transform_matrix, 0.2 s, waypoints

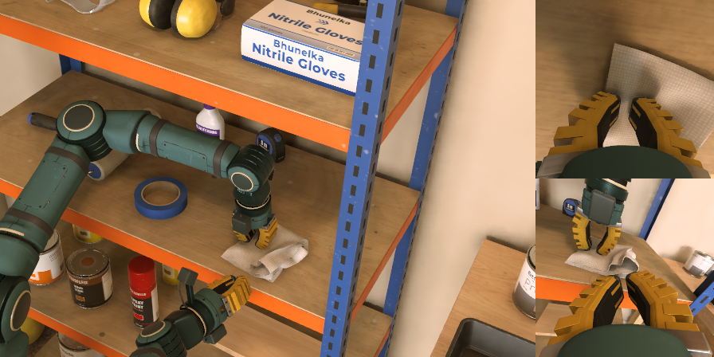R 396 447 984, 17 98 -6, 86 -12 49, 6. L 354 596 965, 0 14 -99, 100 -1 0, 14. Camera 859 -380 2006, -35 70 -63, 88 47 4
right matrix: -0.474 0.864 0.169 0.396 0.131 -0.120 0.984 0.447 0.871 0.489 -0.056 0.984; gripper: 0.006
left matrix: 0.013 1.000 0.003 0.354 0.990 -0.014 0.140 0.596 0.140 0.001 -0.990 0.965; gripper: 0.014

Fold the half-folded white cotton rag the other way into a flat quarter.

right matrix: -0.319 0.936 0.149 0.391 0.137 -0.110 0.985 0.448 0.938 0.335 -0.093 0.988; gripper: 0.007
left matrix: 0.013 1.000 0.003 0.353 0.990 -0.013 0.140 0.597 0.140 0.001 -0.990 0.962; gripper: 0.011
